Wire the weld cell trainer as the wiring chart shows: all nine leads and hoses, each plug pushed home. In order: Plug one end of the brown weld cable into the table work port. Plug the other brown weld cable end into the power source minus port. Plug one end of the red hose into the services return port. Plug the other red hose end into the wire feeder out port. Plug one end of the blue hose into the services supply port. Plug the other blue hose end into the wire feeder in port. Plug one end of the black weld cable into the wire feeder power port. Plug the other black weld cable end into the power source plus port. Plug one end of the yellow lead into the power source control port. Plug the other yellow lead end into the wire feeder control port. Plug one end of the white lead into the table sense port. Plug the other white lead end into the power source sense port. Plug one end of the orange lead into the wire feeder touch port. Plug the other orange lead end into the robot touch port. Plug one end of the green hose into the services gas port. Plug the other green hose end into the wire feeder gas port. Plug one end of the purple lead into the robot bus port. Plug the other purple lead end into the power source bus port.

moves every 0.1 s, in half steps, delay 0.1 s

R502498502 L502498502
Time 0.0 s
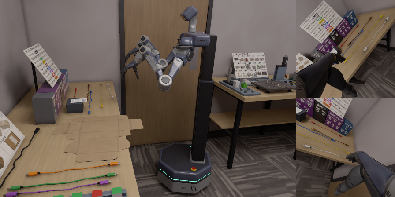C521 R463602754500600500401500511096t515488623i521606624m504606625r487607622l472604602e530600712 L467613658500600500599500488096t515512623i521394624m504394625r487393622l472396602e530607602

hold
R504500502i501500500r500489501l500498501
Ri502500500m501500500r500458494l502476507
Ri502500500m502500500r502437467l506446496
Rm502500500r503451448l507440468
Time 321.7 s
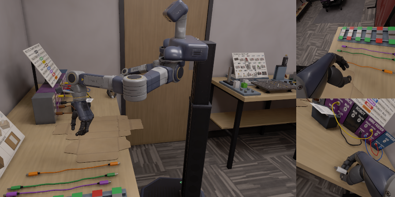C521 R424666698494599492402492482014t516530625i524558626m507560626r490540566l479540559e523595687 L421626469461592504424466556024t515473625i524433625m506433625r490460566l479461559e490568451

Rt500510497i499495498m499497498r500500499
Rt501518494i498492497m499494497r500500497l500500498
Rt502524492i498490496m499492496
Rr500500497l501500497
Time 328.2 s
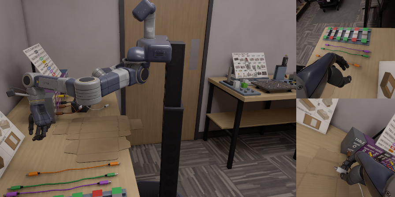C521 R395637571496600494401497517010t516532625i525556626m507558625r490543556l478542550e438600646 L379626456461592503424466555024t515473625i524433625m506433625r490460566l479461559e448568440

R475492554492568475500e488502479
R475492560488574475500e493506483
R475496558484576476500e494494497
R475500554482574480500e489466515
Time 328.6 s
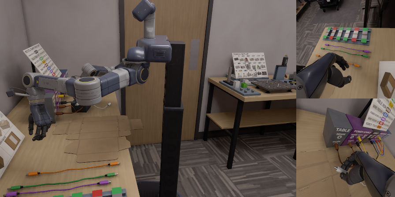C521 R390635582509598485424517563010t517532625i525556626m507558625r490543556l478542550e436602642 L379626456461592503424466555024t515473625i524433625m506433625r490460566l479461559e448568440

R476506546479570484500e490456523
R477512534479564488500e492462521
R482514518483550492500e495474514
R489514507488536497500e495484506
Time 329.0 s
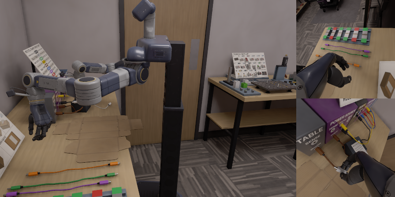C521 R384637590509593465469536588010t517532625i525556626m507558625r490543556l478542550e434595646 L379626456461592503424466555024t515473625i524433625m506433625r490460566l479461559e448568440

R494510501494520497500e498492502
R498504502496510500500
hold
R502500502500502500500
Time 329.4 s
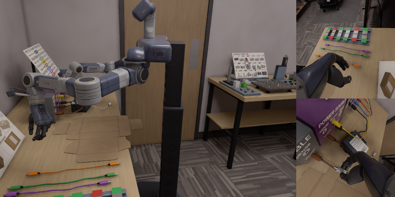C521 R382639591503591458486542590010t517532625i525556626m507558625r490543556l478542550e434593647 L379626456461592503424466555024t515473625i524433625m506433625r490460566l479461559e448568440

hold
hold
hold
R488498499
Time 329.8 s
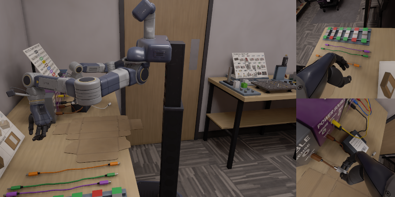C521 R382639591503591458487542590010t517532625i525556626m507558625r490543556l478542550e434593646 L379626456461592503424466555024t515473625i524433625m506433625r490460566l479461559e448568440

R474498496
R459498490
R449498489
R445498489
